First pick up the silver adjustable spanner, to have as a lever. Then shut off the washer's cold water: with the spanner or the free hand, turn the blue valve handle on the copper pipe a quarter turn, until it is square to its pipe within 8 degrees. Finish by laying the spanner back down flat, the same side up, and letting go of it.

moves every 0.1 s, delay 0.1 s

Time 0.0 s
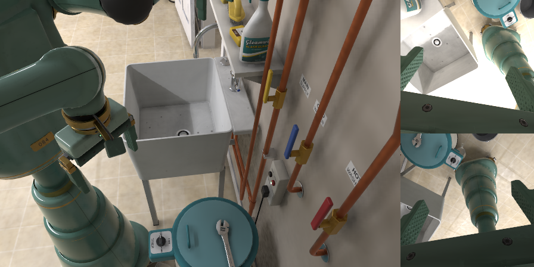C549 R453615337500600501440500420110e394559293 L506591440500600500439500421110e464557386

hold
L499500500e502506500
Le505513501
Le507518502
R499499501 L500500500e507517503
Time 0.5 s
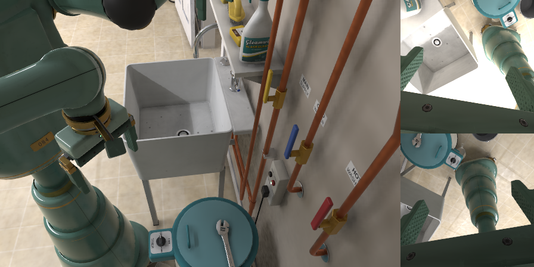C549 R453616336500600501440500420110e394559293 L506591440500600500439500421110e465560386

L501506497500502499500e503516500
L501513492501504498500e497519494
L502524484503507497500e492532488
L503535478504509496500
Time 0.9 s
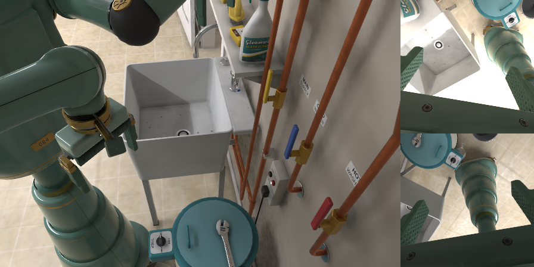C549 R453615337500600501440500420110e394560293 L507595437502600501436502423110e466568385

L504542474504511495500
L505545472504512495500
L505546472504513495500
L505546472504513495500
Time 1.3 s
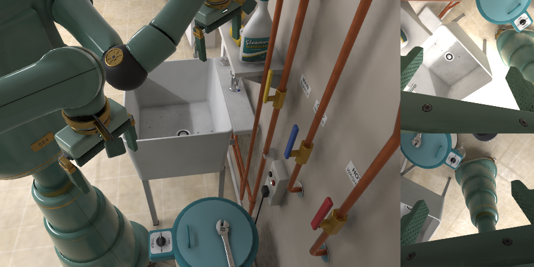C549 R453615337500600501440500420110e394559293 L509614426510599507424512436110e458590379

L505545472504512494500
L506545472503512494500
L506545471503513495500
L506545471502513495500
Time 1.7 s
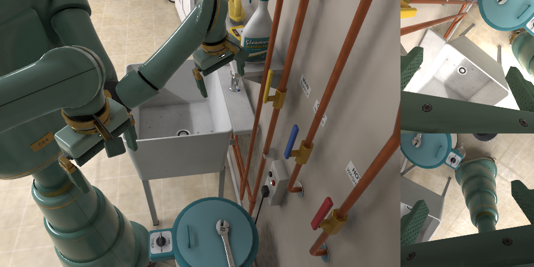C549 R453615337500600501440500420110e394559293 L511634413519598511415522452110e445616383

L506545469499512498500e487545540
L506545467495511501500e496533538
L507544466490511505500e503518528
L509543465486510508500
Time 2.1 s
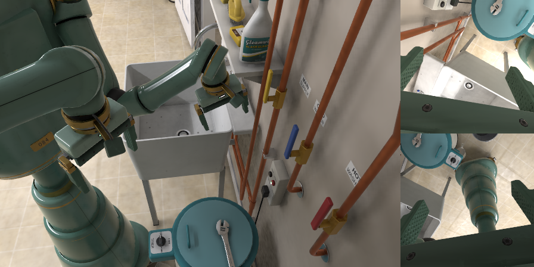C549 R453615337500600501440500420110e394559293 L514654399521598505408522468110e439635398

L509540465486509509500
L508536467486509508500
L507526475489507506500
L505516484493504504500
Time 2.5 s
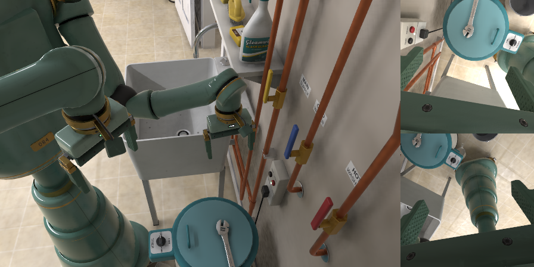C549 R453615337500600501440500420110e394559293 L517672384507598484402503479110e443635402

L503507492496501501500
L502501498498500500500
hold
hold
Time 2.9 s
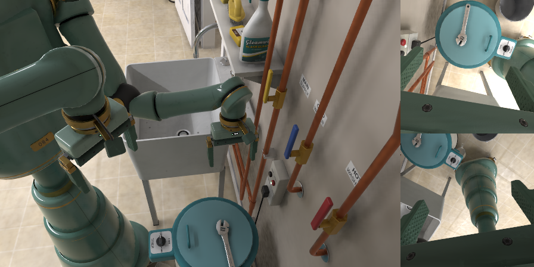C549 R453615337500600501440500420110e394559293 L518675381503598479402499481110e445634401

hold
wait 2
L500498501
hold
hold
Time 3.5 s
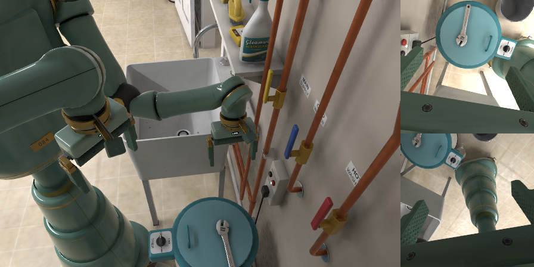C549 R453615337500600501440500420110e394559293 L518674381504598479402500481110e445633401

hold
R499500500 L500500500
R499502500 L500502500
R500506500e500502501 L500506500e498504495
R500509500e500504501 L499509500e498508492
R500512500e499508501 L499512501e498511493
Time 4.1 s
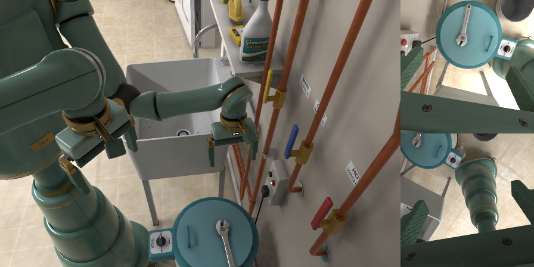C549 R453617337500600501440500420110e394560293 L518676381504598478402500481110e445634401

R499515500e500512500 L500514500e499513494
R499518500e500515500 L500518500e499516495
R500520500e500517500 L500521500e499518495
R500523500e501519500 L500523500e498519495
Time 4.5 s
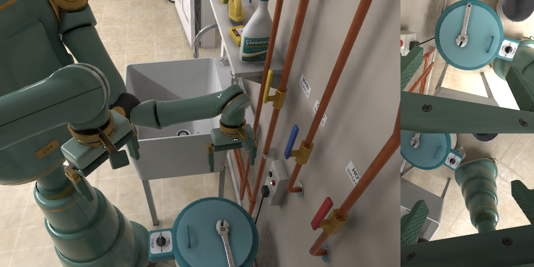C549 R453624336500600501440500420110e394565294 L518683381504598479402500481110e445640398

R500526500e501521500 L499526500e498520495
R500526501e501522499 L499526500e498520496
R499522501e501520499 L500522501e499520497
R499519500e500518499 L500519501e500520497
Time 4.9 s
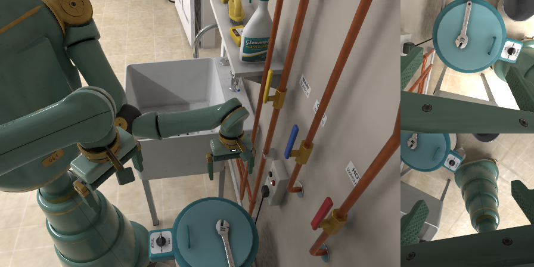C549 R453635337500600501440500420110e394574294 L518694381504598479402500481110e444648396

R500520500e500519499 L499520500e499520497
R500520500e501519499 L500520500e499519497
R499520500e501518499 L500520500e500519497
R499519500e501518499 L500519500e500520497
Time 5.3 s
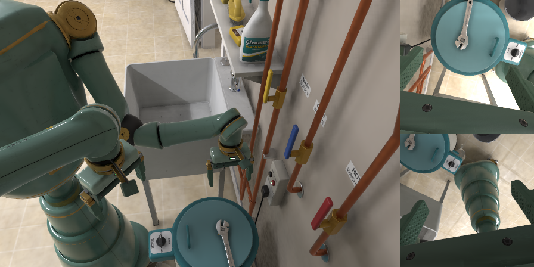C549 R453644337500600501440500420110e395583293 L518703382504598479402500481110e444657395

R500520500e501520499 L499520500e500521497
R500521500e501520499 L499521500e499521497
R500520500e501519499 L500520500e500520497
R499519501e501519498 L500519500e500520497
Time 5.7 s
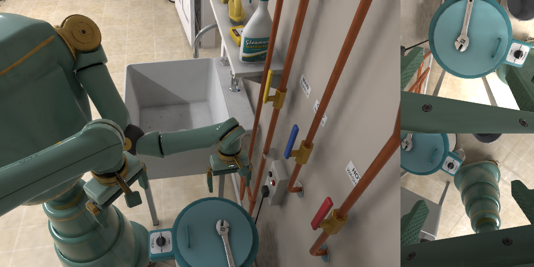C549 R453653336500600501440500420110e395591293 L518712381504598479402500481110e444666393

R499519501e501519498 L499519500e500520497
R500519500e502519498 L499519500e500520497
R500519500e502519498 L500519500e500520497
R500521500e502520498 L500521501e500521497
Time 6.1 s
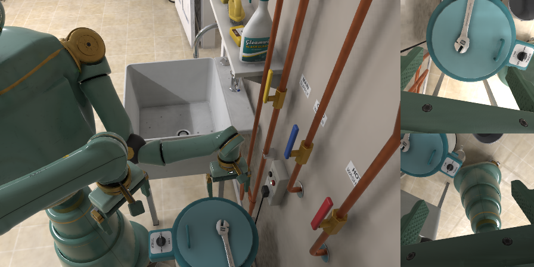C549 R453662336500600501440500420110e396599292 L518721381504598479402500481110e444675392

R500521500e502520498 L500521501e500521497
R499520501e502519498 L500520500e500521497
R499519501e502518498 L500519500e500520496
R500519500e502519497 L500519500e500520496
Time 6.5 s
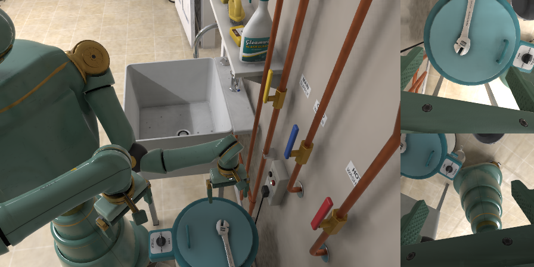C549 R453671336500600501440500420110e397608291 L518730381504598479402500481110e444684391

R500520500e502520497 L500520500e500521497
R500520500e502520497 L499520500e500521497
R500519500e502519497 L499519500e500521496
R499519500e503519497 L499520500e501521496
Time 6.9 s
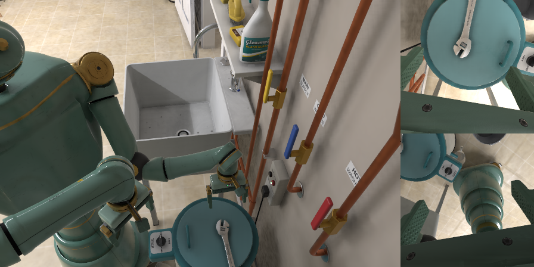C549 R453680336500600501440500420110e398617290 L518739381504598479402500481110e444693389

R499519500e503519497 L500520501e501521496
R500520500e503519497 L500519501e501521496
R500520501e503520497 L500520500e501522496
R500521500e504521496 L500521500e501522496
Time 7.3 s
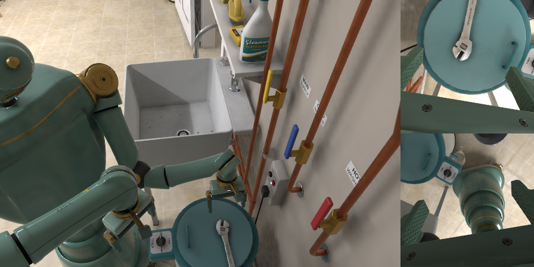C549 R453689336500600501440500420110e399625288 L518748382504598479402500481110e445703387

R500520500e503520496 L499520500e501522496
R499520500e503519496 L499520500e500522496
R499519501e503519496 L500519500e501521495
R500519501e504519496 L500519500e501521495
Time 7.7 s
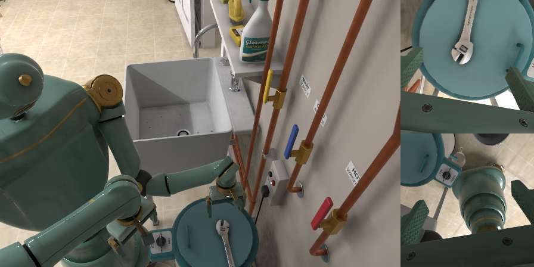C549 R453698336500600501440500420110e401634287 L518757382504598479402500481110e445712386

R500520500e504519496 L500520500e501522495
R499520500e504520495 L500520500e501522495
R499519500e504519495 L499519500e501522495
R499518501e504518496 L499518500e501521494
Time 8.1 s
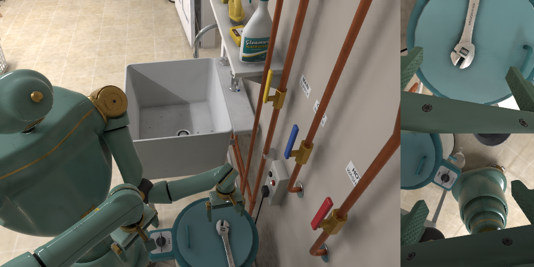C549 R453707336500600501440500420110e402642285 L518766381504598479402500481110e445722383

R499516501e504517496 L500515500e502520493
R500512501e503514496 L500512500e502518493
R500509500e502510497 L500509501e501513495
R499505500 L500505501e501507497
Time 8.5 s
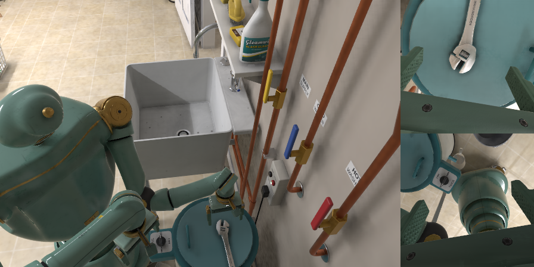C549 R453714336500600501440500420110e404650283 L518773381504598479402500481110e446731381

R499502501 L499502500
hold
hold
hold
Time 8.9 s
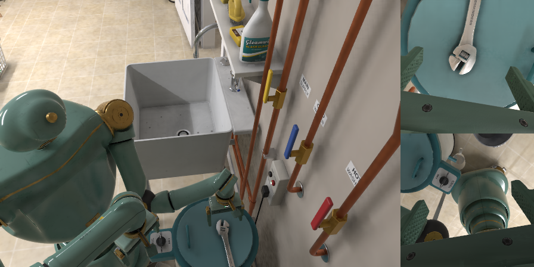C549 R453715337500600501440500420110e405651283 L518774381504598479402500481110e446732380

hold
L501506495500500499460e498505505
L502513488500500499460e497509510
L502521480500500500460e498511513
L503526475500500500481e499511514
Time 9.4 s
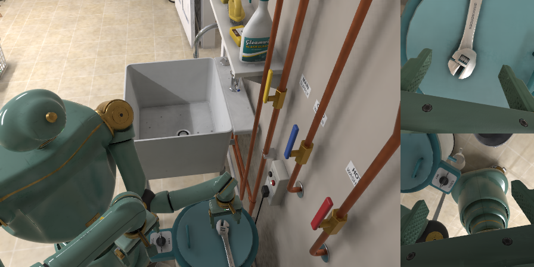C549 R453715337500600501440500420110e405651283 L519777379504598479402500481074e446734382

L503529476e500511515
L503529482499500499500e502510515
L501527490e502509514
L500525496e501508513
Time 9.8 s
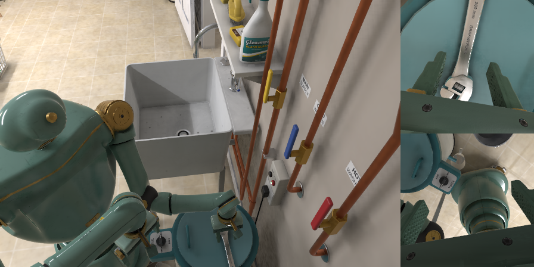C549 R453716336500600501440500420110e405651283 L520789369504598479402500481055e446739388

L500521499e501505509
L500518501
L500512501
L499507500
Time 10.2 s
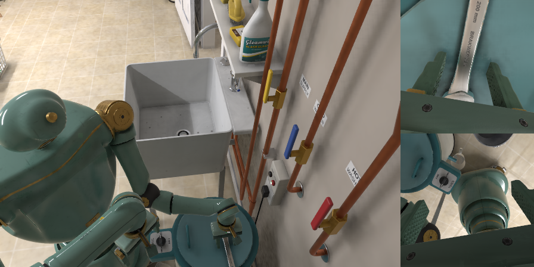C549 R453715337500600501440500420110e405651283 L520799368504598479402500481055e447741392

hold
hold
hold
L499501500500500500460
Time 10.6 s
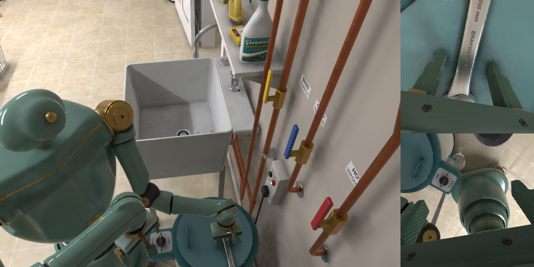C549 R453716337499600501440500420110e405651283 L520800368505598478402500481055e447741392

L499500500500500500460
L501499500500500500460
L500499500500500500500
hold
